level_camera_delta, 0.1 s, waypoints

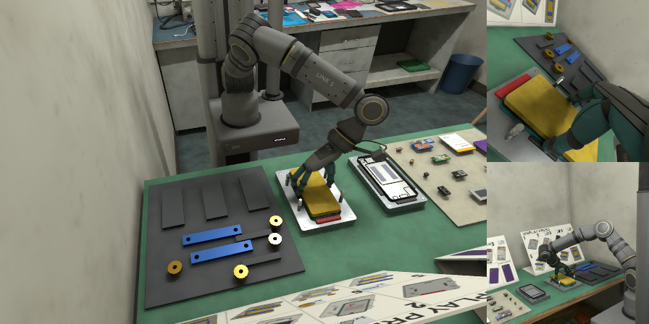R 152 502 470, -2 100 -6, -97 -4 -23, 66, tips 13 0 105, 18 80 107, 3 78 105. Base. Camera 1337, -2 66 75, 100 4 0

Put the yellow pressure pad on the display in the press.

R500501500500499501505t500497500i500501500m500504500 B500499500
